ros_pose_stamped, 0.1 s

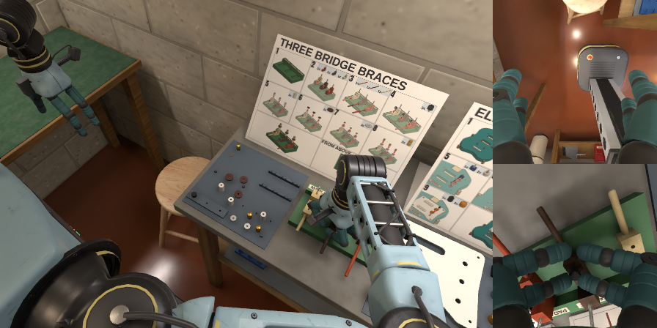R 462 -367 889, -1 0 -100, 46 89 0, 4, tips 19 -11 108, 19 9 108, -19 11 108, -19 -11 108. L 318 250 1047, 0 0 -100, 0 -100 0, 112, tips 19 66 131, 19 -66 131, -19 -66 131, -19 66 131. Base. Camera 93 -344 1553, 51 29 -81, 52 -86 2
right_pose: {position: {x: 0.4619, y: -0.3671, z: 0.8892}, orientation: {x: -0.238, y: -0.971, z: 0.000, w: 0.005}}
right_gripper: {position: 0.0038}
right_thumb: {thumb_x: 0.0186, thumb_y: -0.0106, thumb_z: 0.1083}
right_index: {index_x: 0.0186, index_y: 0.0095, index_z: 0.1078}
right_middle: {middle_x: -0.0186, middle_y: 0.0107, middle_z: 0.1084}
right_ring: {ring_x: -0.0186, ring_y: -0.0108, ring_z: 0.1085}
left_pose: {position: {x: 0.3183, y: 0.2497, z: 1.0471}, orientation: {x: 1.000, y: 0.000, z: -0.001, w: 0.000}}
left_gripper: {position: 0.1117}
left_thumb: {thumb_x: 0.0186, thumb_y: 0.0661, thumb_z: 0.1310}
left_index: {index_x: 0.0186, index_y: -0.0661, index_z: 0.1310}
left_middle: {middle_x: -0.0186, middle_y: -0.0661, middle_z: 0.1310}
left_ring: {ring_x: -0.0186, ring_y: 0.0661, ring_z: 0.1310}
base: {forward: 0.0000, left: 0.0000, turn_left: 0.000}

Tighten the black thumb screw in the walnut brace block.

right_pose: {position: {x: 0.4597, y: -0.3791, z: 0.8895}, orientation: {x: 0.087, y: -0.996, z: -0.001, w: 0.001}}
right_gripper: {position: 0.0093}
right_thumb: {thumb_x: 0.0186, thumb_y: -0.0130, thumb_z: 0.1094}
right_index: {index_x: 0.0186, index_y: 0.0131, index_z: 0.1091}
right_middle: {middle_x: -0.0186, middle_y: 0.0129, middle_z: 0.1091}
right_ring: {ring_x: -0.0186, ring_y: -0.0130, ring_z: 0.1091}
left_pose: {position: {x: 0.3183, y: 0.2497, z: 1.0471}, orientation: {x: 1.000, y: 0.000, z: 0.000, w: 0.000}}
base: {forward: 0.0000, left: -0.0001, turn_left: 0.000}
